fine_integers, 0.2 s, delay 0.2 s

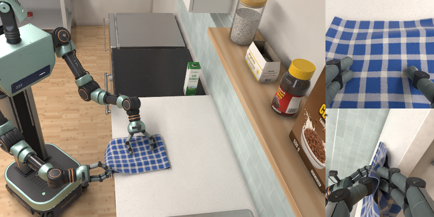R 697 -60 937, 59 80 -8, 29 -30 -91, 0, tips 0 -8 146, 12 4 147, -12 4 148. L 731 140 930, 60 -38 -70, -60 -80 -9, 84, tips 0 51 146, 12 -50 147, -12 -50 147. Camera 1348 -702 2194, -38 62 -68, 80 59 9
69742,-5997,93656,-16999,1835,-7963,0,0,-800,14576,1151,386,14705,-1152,361,14762,73126,14039,93009,25936,-9204,11239,8382,0,5110,14556,1151,-4976,14692,-1152,-4989,14678

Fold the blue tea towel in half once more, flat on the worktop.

69329,-5373,95910,-16738,2407,-7229,0,0,1016,13629,1152,-1094,13962,-1152,-1241,13992,73165,14060,92695,25979,-9223,11211,8383,0,5035,14576,1152,-5011,14690,-1152,-4998,14693
